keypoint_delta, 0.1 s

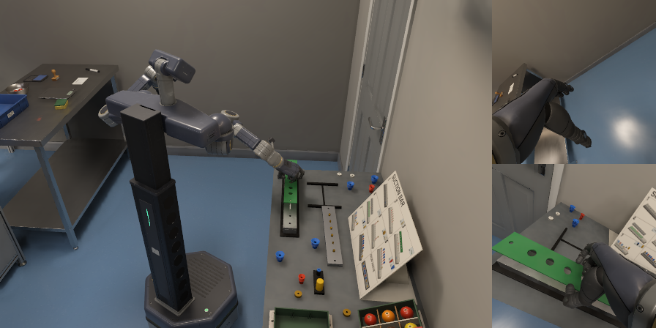R 185 1087 1469, 7 97 23, 99 -4 -9, 31, tips 16 16 109, 15 79 112, 6 45 63, -10 43 56, -22 42 51. L -471 951 2038, 0 100 0, 0 0 -100, 96, tips 15 12 123, 21 -106 124, 4 -106 125, -13 -107 122, -28 -104 102. Base. Camera 2023, -1 56 83, 100 2 0

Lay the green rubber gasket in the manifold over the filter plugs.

R499503500516499499486501502t501510498i501490498m500500500r500500500l500500500 L500500500 B500500500
